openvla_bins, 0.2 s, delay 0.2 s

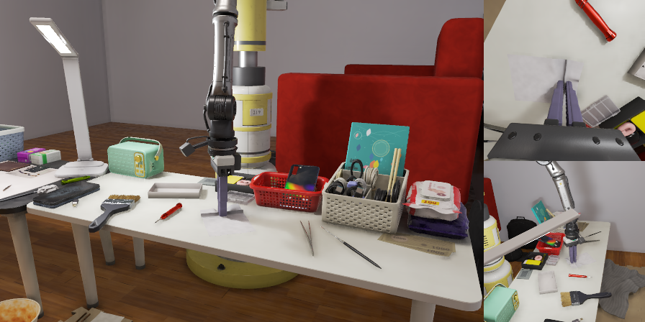R -46 115 963, -1 97 25, -25 -25 94, 5. Camera 372, 0 -97 -26

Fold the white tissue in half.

128 128 128 128 128 128 6
